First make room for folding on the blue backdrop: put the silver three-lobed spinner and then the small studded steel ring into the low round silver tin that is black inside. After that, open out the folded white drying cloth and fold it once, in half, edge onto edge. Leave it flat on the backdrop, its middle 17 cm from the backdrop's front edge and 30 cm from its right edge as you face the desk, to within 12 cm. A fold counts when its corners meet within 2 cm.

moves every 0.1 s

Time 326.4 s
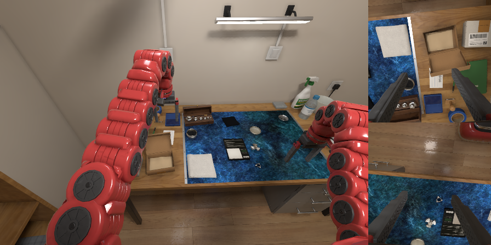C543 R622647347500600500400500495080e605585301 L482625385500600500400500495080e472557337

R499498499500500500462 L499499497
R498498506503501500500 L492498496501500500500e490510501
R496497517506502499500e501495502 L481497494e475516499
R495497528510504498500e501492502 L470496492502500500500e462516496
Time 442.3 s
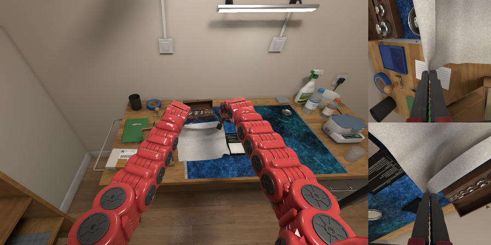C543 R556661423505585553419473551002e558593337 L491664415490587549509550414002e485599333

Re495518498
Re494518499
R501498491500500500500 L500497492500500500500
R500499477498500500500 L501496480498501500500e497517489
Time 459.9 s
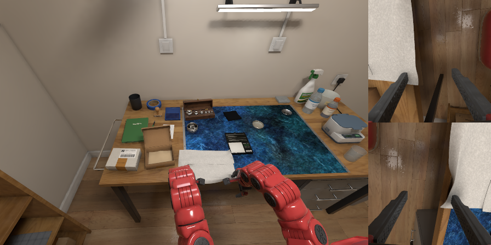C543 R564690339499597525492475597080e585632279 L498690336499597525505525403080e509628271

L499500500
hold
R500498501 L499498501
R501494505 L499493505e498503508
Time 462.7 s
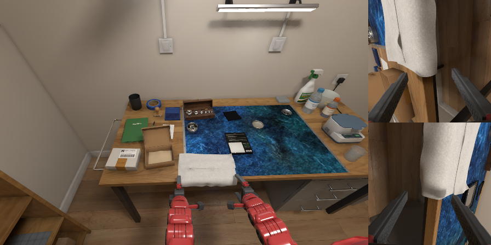C543 R566690342497561579497421561080e579649241 L496690339496561579503579439080e500648237

R499499503527499501500 L500501502527500501500
R500499503528500501500 L500500503527500501500
R500499502527500501500 L502500503527501501500
R500499503527500501500 L502498504528502500500
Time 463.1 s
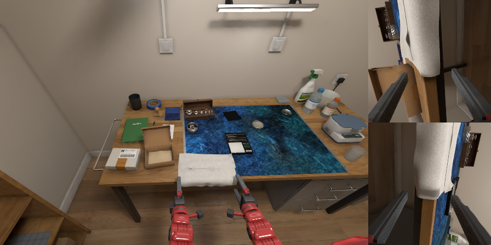C543 R566690344495535594499406535080e574657232 L495690341494536593500593464080e501650230

R499500502527500500500 L503497504528502500500
R498499502527501500500 L503498503528502500500
R498500501524501500500 L501499502524501500500
L500500500516501499500
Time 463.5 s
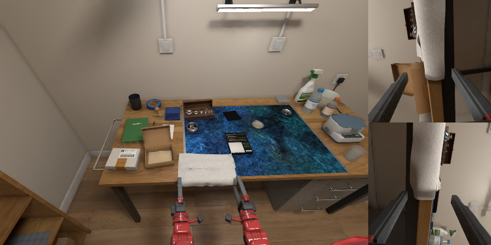C543 R566690345495508600499400508080e571667230 L496690342494508599500600492080e505656232

R498500499508501500500 L499501499
hold
L500499500502501500500
L500499499
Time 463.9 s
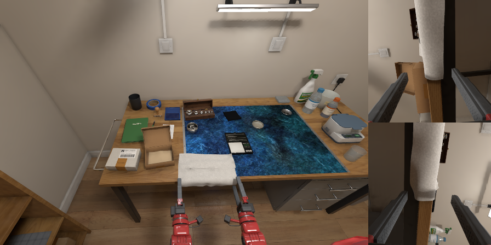C543 R566690345496503600500400503080e569669230 L496690342495504600500600496080e505659233

hold
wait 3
R500500499
hold
hold
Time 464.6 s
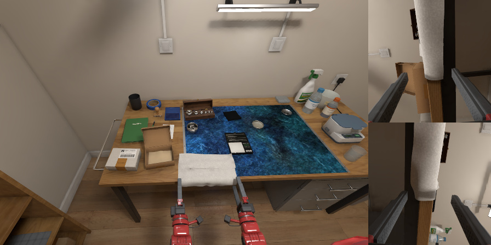C543 R566690345496503600500400503080e569669230 L496690342495503600500600497080e504660233

hold
R496500501 L499498502
R492502503 L499497504
R489501509 L499496509
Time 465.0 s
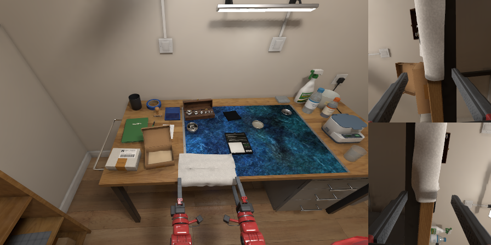C543 R565691346496503600500400503080e569670231 L496690343495503600500600497080e504660233

R488498514 L499494512
R491493512 L499492510
R495489506 L499490505
R499488494 L500489496
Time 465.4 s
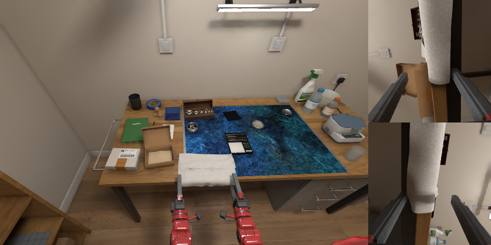C543 R562689349496503600500400503080e566671234 L496688346495503600500600497080e504659235

R500488486 L500489489
R500487482 L500489485
R500486482501499500480 L499489484500500500480
R500488483 L500491486
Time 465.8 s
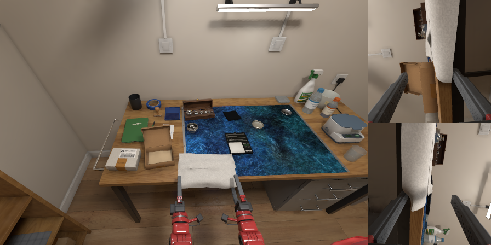C543 R562686345496503600500400503080e566668229 L496685343496503600500600497080e504657231

R500492483500499500460 L500493488500500500460
R500495486500500500460 L500496491500499500464
R500495490500500500463 L499498493501499500469
R500498494501500500500 L499501496
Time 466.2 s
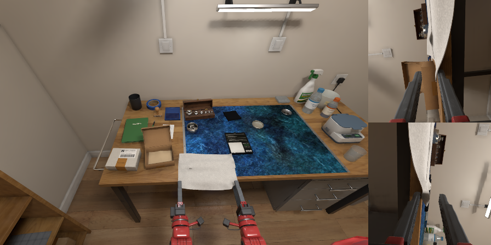C543 R563684340496504600500400504027e567666224 L497683339495504600500600496026e505655228

R499501497 L499503498
L499503499500500500500
hold
hold
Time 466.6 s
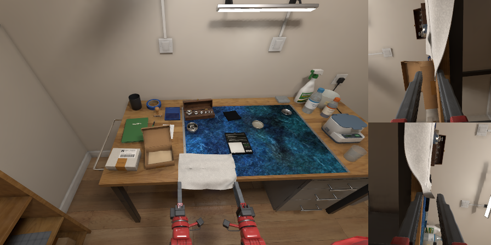C543 R563685339495503600500400503025e567667224 L496684339495503600500600497026e505656228

hold
hold
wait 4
R497500499500493500503 L500499501
R493501500500486500500 L500499502
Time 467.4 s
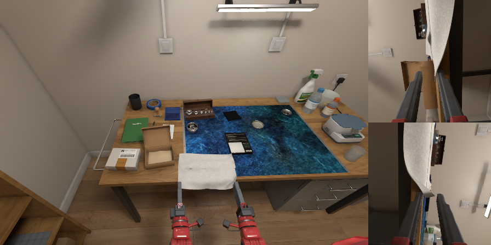C543 R563684339495503600500400503025e568666224 L497684339495503600500600497026e505656228

R491501501500481500500 L499499503
R491500504500479500500 L499499503
R491499505500480500500
R492498505500482500483 L500500501500500500486
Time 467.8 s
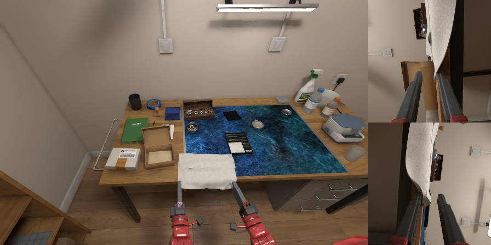C543 R560685340472504596499400504028e585659231 L496684340495503600500600497026e504656229

R494500503501488500500 L500503500
R497505501500494500471 L500506499500500500474
R499507500501498500500 L499508499
R499507499 L499508499
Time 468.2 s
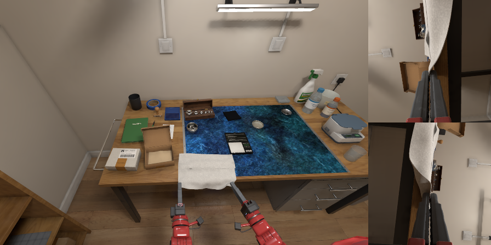C543 R559686341461503592499400503002e591657236 L496686340495503600500600497002e504657230

R499505499 L499505499
hold
hold
R500499499500501500500
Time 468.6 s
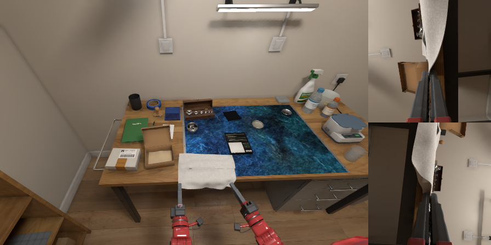C543 R558688341461503592499400503002e590658237 L496688340495503600500600497002e504658230

R503497497500506500500 L499497498
R506495496500512500500 L499495497
R508493494500516500500 L499493496
R507490494500517500500 L499492496
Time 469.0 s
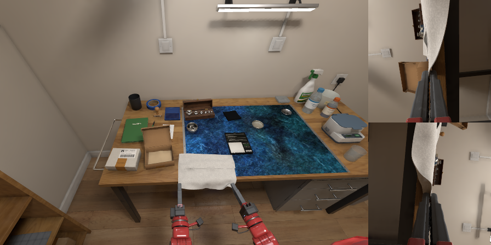C543 R560687340471503596499400503002e585660232 L496687339495503600500600497002e504658229

R508491495499518499500 L499492497
R507490496500517500500 L500492498
R506493498500512500500
hold
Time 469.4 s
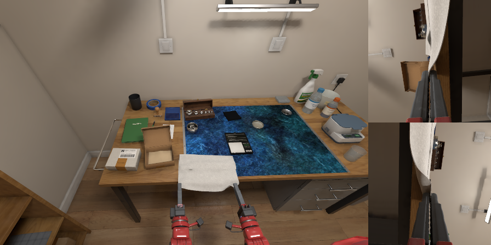C543 R562685339489503599500400503002e572665225 L496685339496503600500600497002e504656228

R501498499 L499498500
hold
hold
hold
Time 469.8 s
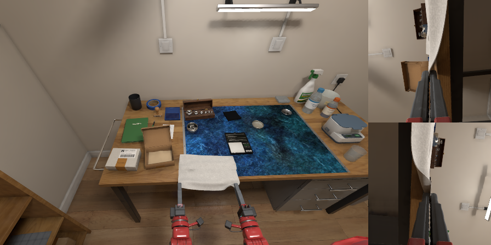C543 R563684339492503600500400503002e571665224 L496684339495503600500600497002e504656228

hold
hold
L499499500
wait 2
R499497500 L499497499
R499492500e497494500 L499492499e502492501
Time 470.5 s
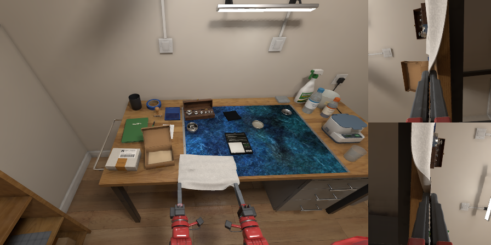C543 R563684339492503600500400503002e571665224 L496684339495503600500600497002e504656228

R499484499e497486500 L499484499e502484501
R499475499e498477499 L499475500e502475501
R499468499e500471499 L499469500e500471500
R500465499e500469499 L500465499e500469499
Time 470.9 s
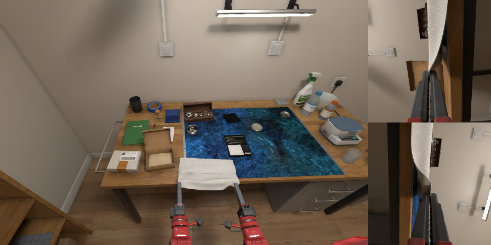C543 R563683339492503600500400503002e570666224 L496683339495503600500600497002e505657228

R500465499e500469499 L499465499e500468499
R499468499e500470500 L500468499e500470499
R499469500e500471500 L499469499e500470500
R499470500e500471500 L499471499e500471500
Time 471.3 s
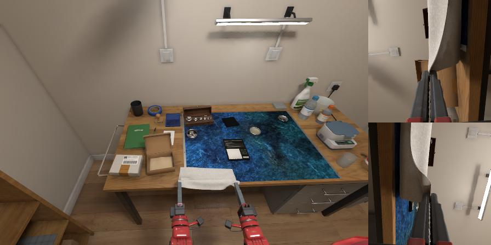C543 R563683339492503600500400503002e571666224 L496682339495503600500600497002e505656228

R499470500e500471500 L499470499e500471500
R499470499e500471500 L499470500e500471500
R499471499e500472500 L499471500e500472501
R500472499e500473500 L499472500e500473501
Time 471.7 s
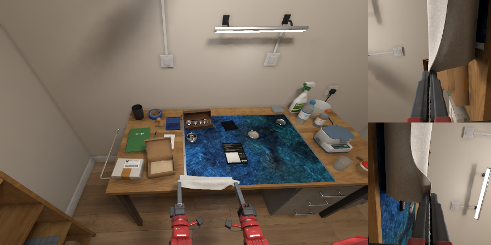C543 R563682339492503600500400503002e571666224 L496682339495503600500600497002e505656228

R500476499e499475501 L499476499e500475501
R500483499e499480501 L500483499e500481501
Re499489501
hold
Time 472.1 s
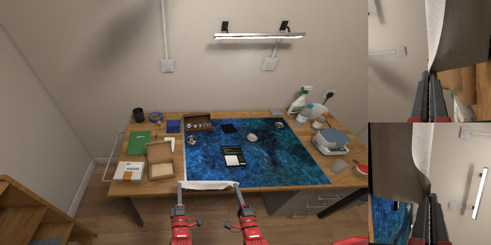C543 R563685339492503600500400503002e570666224 L496684339495503600500600497002e505656229

hold
hold
hold
hold
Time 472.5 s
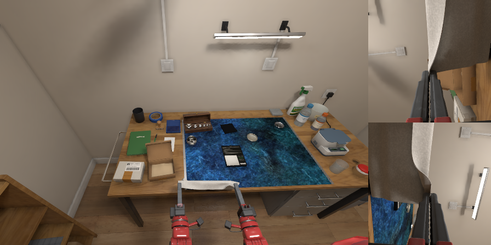C543 R563684339492503600500400503002e570665224 L496684339495503600500600497002e505656228

hold
hold
hold
hold
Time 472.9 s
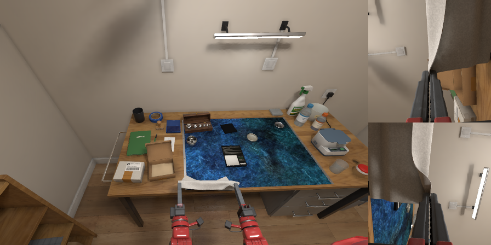C543 R563684339492503600500400503002e570665224 L496684339495503600500600497002e505656228

R499482502500494500500 L498483501
R499466505501488499500 L498468502501500500500
R499453507501483499500 L497454503
R498450508502482499500 L497451502502499500500e495479492
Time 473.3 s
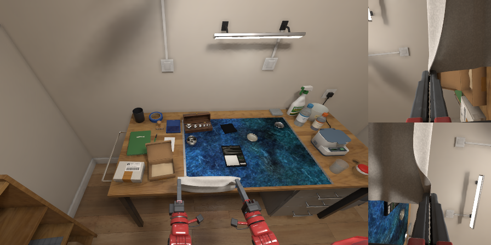C543 R563675341479503598499400503002e580657227 L496675340496503600500600497002e504653227

R498453507502483500500e537455519 L496455502e493482492
R498458507502485500500e521471514 L498459502e493486494
R498460506502486500500e510485510 L497462502e495486496
R499458506502485500500e509491511 L498459502501499499500e496485497
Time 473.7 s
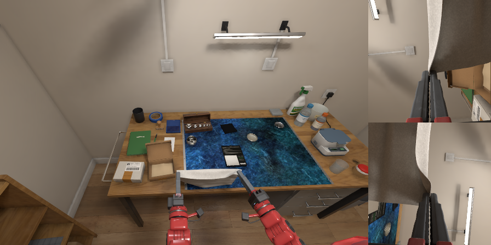C543 R562660343462502593498400501002e590645232 L495662341496502600500600498002e501648225

R500456505502483500500e513491516 L497455502502499499500e496486498
R501453506502482500500e518489522 L497452502e496484498
R501457505502482500500e519489524 L497454502e498485500
R501469504e514493519 L498466501
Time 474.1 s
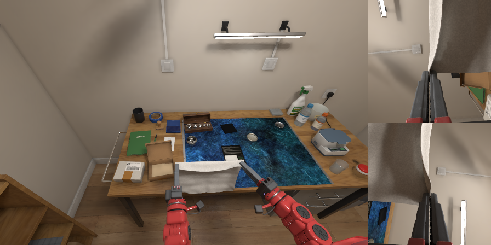C543 R562646345445501584498400500002e594640238 L494647342496501600501600499002e499644224

R501483502501493500500e508498512
hold
R498497499501499500500 L500498499501500500500
hold
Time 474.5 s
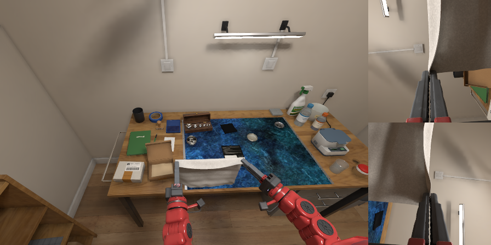C543 R562644346442500581498400499002e596640240 L494644342495500600500600500002e499642224

R499498499
hold
hold
hold
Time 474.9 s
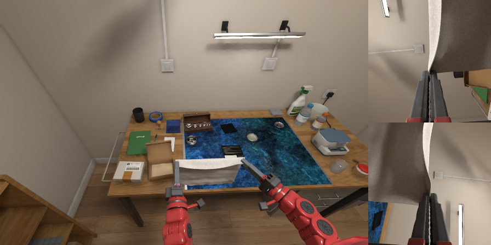C543 R562644346442500581498400499002e596640240 L494644343495500600500600500002e499642224

L498498498
hold
hold
hold
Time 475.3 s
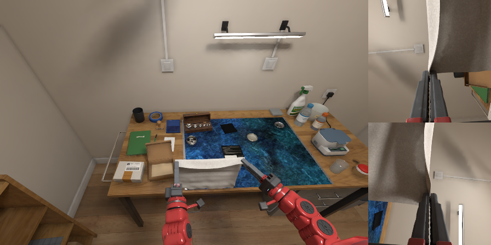C543 R562644346442500581498400499002e596640240 L494644342495500600500600500002e499642224

hold
hold
hold
hold
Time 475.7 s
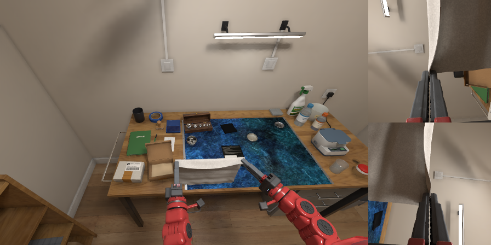C543 R562644346442500581498400499002e596640240 L494644342495500600500600500002e499642224

hold
hold
hold
hold
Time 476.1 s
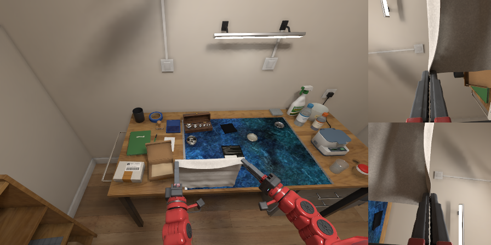C543 R562644346442500581498400499002e596640240 L494644342495500600500600500002e499642224

hold
hold
hold
hold
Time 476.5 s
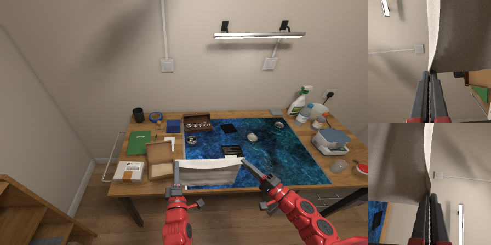C543 R562644346442500581498400499002e596640240 L494644342495500600500600500002e499642224

hold
hold
hold
hold
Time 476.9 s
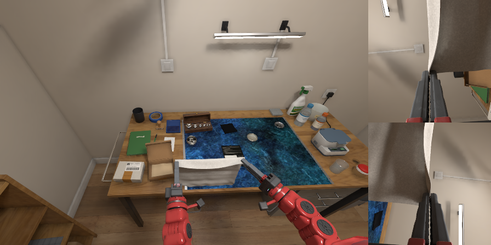C543 R562644346442500581498400499002e596640240 L494644342495500600500600500002e499642224

hold
hold
hold
hold
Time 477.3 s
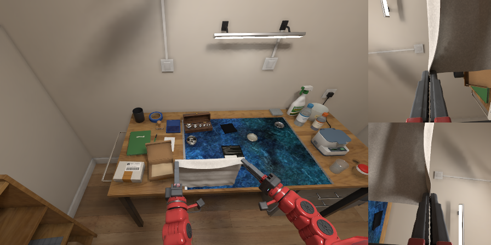C543 R562644346442500581498400499002e596640240 L494644342495500600500600500002e499642224

hold
hold
hold
R499500498 L499501498
R499511496499500499500 L500512496
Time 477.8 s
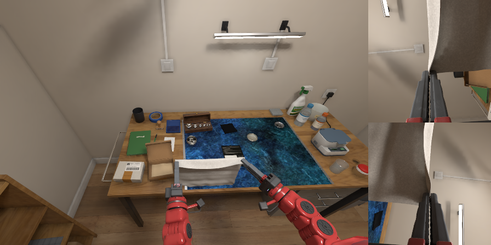C543 R562644346442500581498400499002e596640240 L494645342495500600500600500002e499642224

R499524495 L500525496
R499533504498500500500 L499533504499500500500
R499534516497500500500e495521518 L498534515497500500500
R499530528495500499500 L498532527495501500500
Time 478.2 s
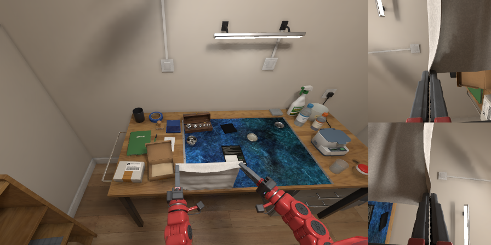C543 R562654348441501581499400500002e595646243 L494654345494501600500600499002e499647226

R498527534494500499500 L498529534494501500500
R498527535493501499500 L497529536493501499500
R497528534492501499500 L496529535492501499500
R497530533492501499500 L497529533492501499500
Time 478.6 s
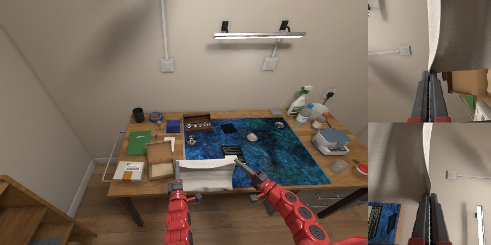C543 R562663359441507580498400507002e594649254 L494665356494508600501600492002e499653236

R498530532492501499500 L497529533492501500500
R498531533492501499500 L498531532491501500500
R499531533492502499500 L498531533491501500500
R499531533491501498500 L498531533491501499500
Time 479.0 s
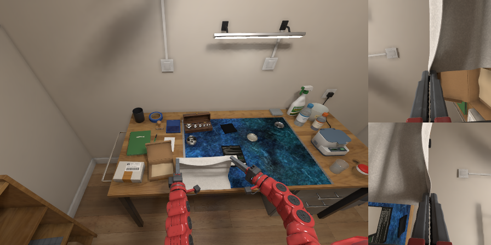C543 R561673369441513580498401514002e591652266 L493674365494516599501599485002e500655248

R499530533491502498500 L498530533492501499500
R500530533491501498500 L498531532492501499500
R499530532492502499500 L497531531492501500500
R500527530493501499500 L498528529492502500500
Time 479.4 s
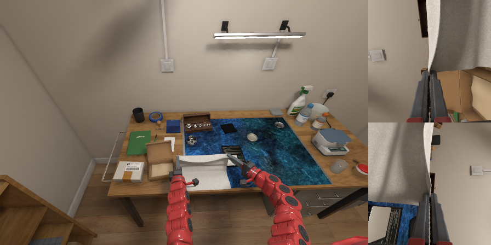C543 R561684380441521578497403524002e586652281 L493685377494525597502597476002e499655261

R500524526493502498500 L498525526493502500500
R500521522494502498500 L498520522494502500500
R498514514495501499500 L499513514
hold
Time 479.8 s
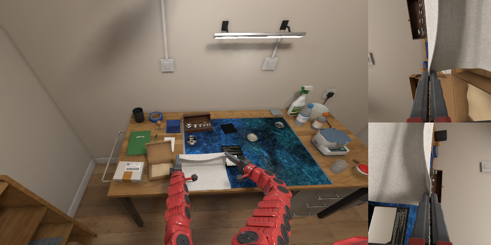C543 R561691387442525577497404529002e578648296 L492692384495530595502595470002e497653271

hold
L501498500
hold
hold
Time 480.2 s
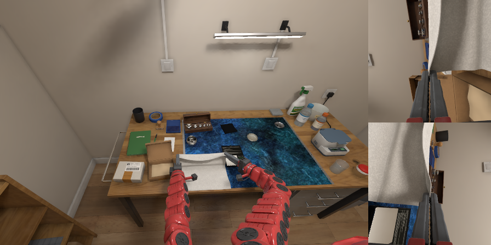C543 R560691387442526577497405530002e578647298 L493692384496530595501595470002e496653272

L499499499
hold
hold
hold
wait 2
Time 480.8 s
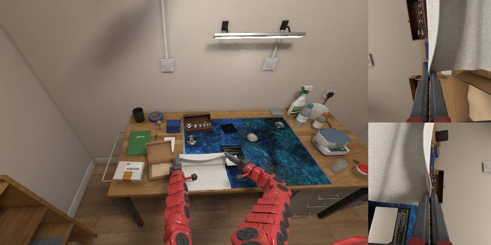C543 R561691387442526577497405530002e578647298 L493692384496531595501595469002e496654272

hold
R502502487e494491504 L502502486
R503506474e491488503 L504505474
R505511465e492492498 L505511465
R502516462 L502516463
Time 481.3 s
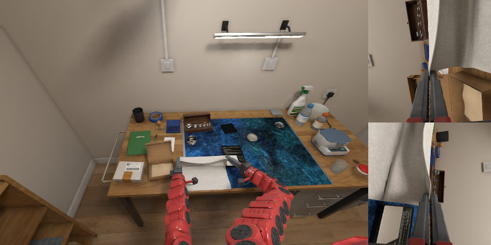C543 R562693382442526578497405530002e576644299 L494694379497531595501595469002e497656266

R502522465500499500500 L501522464501499500500
R502525467501499500500 L500525467
R503528468 L500527469502499500500
R503528468502500500500 L500527469
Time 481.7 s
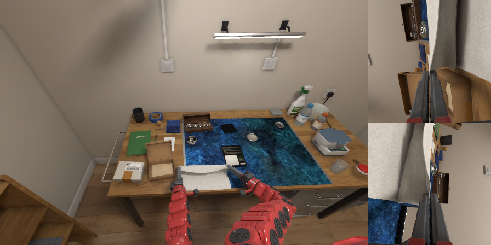C543 R563701371442526577497404529002e576649294 L495701368496530595501595470002e497661257

R501526469 L500527469
R501525470 L500524470502500500500
R500521472501500500500 L499520474
R500517475 L499517476
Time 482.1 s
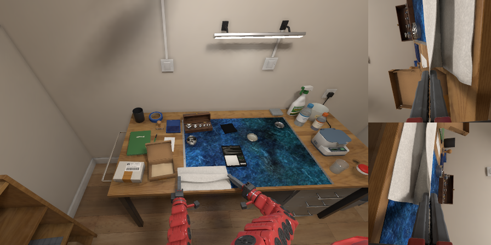C543 R564710362442524578497404528002e578656286 L495710359496528596501596472002e496666249

R499513477 L498513478
R498511479 L497511478
R499507484 L497507484
hold
